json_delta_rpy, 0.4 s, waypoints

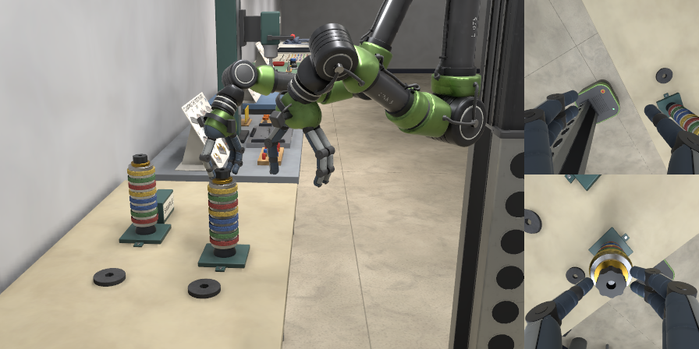R 576 44 240, -1 -1 -100, -60 -80 1, 50, tips 0 -34 146, 12 33 147, -12 33 147. L 381 357 332, 0 -1 -100, 84 -55 0, 90, tips 0 54 145, 12 -53 146, -12 -53 147. Base. Camera 355 1358 631, 9 -95 -29, -100 -9 -1

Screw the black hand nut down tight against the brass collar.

{"right": {"position": {"x": 1.2, "y": -0.2, "z": 0.0}, "rotation": {"roll": 0.3, "pitch": -0.4, "yaw": 59.3}, "grip": 0.40, "thumb": {"thumb_x": 0.0, "thumb_y": -0.5, "thumb_z": -0.5}, "index": {"index_x": 0.0, "index_y": 0.9, "index_z": -0.1}, "middle": {"middle_x": 0.0, "middle_y": 0.6, "middle_z": -0.1}}, "left": {"position": {"x": 0.4, "y": -0.1, "z": -0.1}, "rotation": {"roll": 0.0, "pitch": 0.1, "yaw": 0.0}, "thumb": {"thumb_x": 0.0, "thumb_y": -0.3, "thumb_z": 0.0}, "index": {"index_x": 0.0, "index_y": 0.3, "index_z": 0.0}, "middle": {"middle_x": 0.0, "middle_y": 0.3, "middle_z": 0.0}}}
